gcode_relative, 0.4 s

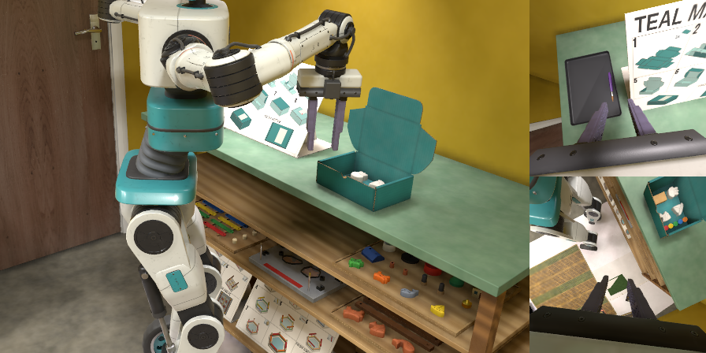R 346 -307 261, 0 9 -100, 100 1 0, 43. L 136 639 164, 31 19 -93, 54 -84 0, 47. Base. Camera 85 -1538 722, 10 91 -40, 99 -9 4

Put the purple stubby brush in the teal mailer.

T2 G91 G1 X12.8 Y33.7 Z-63.2 A3.9 B-6.4 C-0.3 S46.8
